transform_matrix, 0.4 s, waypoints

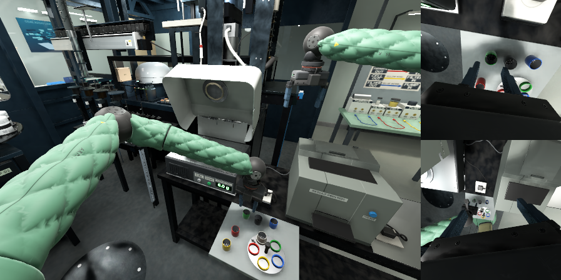R 792 -333 1243, 0 0 -100, 0 -100 0, 110. L 647 -142 829, 1 1 -100, -47 -88 -1, 48. Base. Head 2 28. Camera 149 1 1423, 88 3 -47, 4 -100 0
right matrix: 1.000 0.000 -0.002 0.792 0.000 -1.000 0.001 -0.333 -0.002 -0.001 -1.000 1.243; gripper: 0.110
left matrix: 0.884 -0.467 0.006 0.647 -0.467 -0.884 0.007 -0.142 0.002 -0.009 -1.000 0.829; gripper: 0.048
base: 0.000 0.000 0.000
head: 0.038 0.488

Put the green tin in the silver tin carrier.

right matrix: 1.000 0.000 -0.001 0.792 0.000 -1.000 0.000 -0.333 -0.001 0.000 -1.000 1.244
left matrix: 0.884 -0.467 0.005 0.647 -0.467 -0.884 -0.001 -0.143 0.005 -0.002 -1.000 0.813
